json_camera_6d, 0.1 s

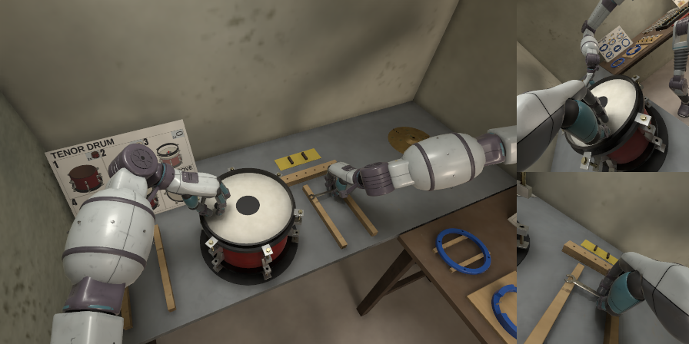R 276 65 1067, -3 59 81, -32 -77 55, 5, tips 21 46 153, 30 71 155, 6 71 155. L -126 106 805, 16 62 77, -95 30 -4, 6, tips 21 -45 153, 30 -71 155, 6 -72 154. Base. Camera 877, 0 -66 -75
{"right": {"position": [0.276, 0.065, 1.067], "rotation": [-0.946, 0.242, -0.214, -0.322, -0.774, 0.546], "gripper": 0.005, "thumb": [0.021, 0.046, 0.153], "index": [0.030, 0.071, 0.155], "middle": [0.006, 0.071, 0.155]}, "left": {"position": [-0.126, 0.106, 0.805], "rotation": [0.255, 0.727, -0.637, -0.953, 0.301, -0.038], "gripper": 0.006, "thumb": [0.021, -0.045, 0.153], "index": [0.030, -0.071, 0.155], "middle": [0.006, -0.072, 0.154]}, "base": [0.000, 0.000, 0.000]}

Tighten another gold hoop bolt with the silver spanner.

{"right": {"position": [0.271, 0.041, 1.042], "rotation": [-0.940, 0.254, -0.226, -0.338, -0.770, 0.541], "gripper": 0.000, "thumb": [0.022, 0.055, 0.151], "index": [0.029, 0.065, 0.153], "middle": [0.006, 0.069, 0.154]}, "left": {"position": [-0.126, 0.110, 0.810], "rotation": [0.257, 0.724, -0.640, -0.951, 0.306, -0.037], "gripper": 0.012, "thumb": [0.021, -0.039, 0.154], "index": [0.030, -0.071, 0.155], "middle": [0.006, -0.072, 0.154]}, "base": [0.000, 0.000, 0.000]}
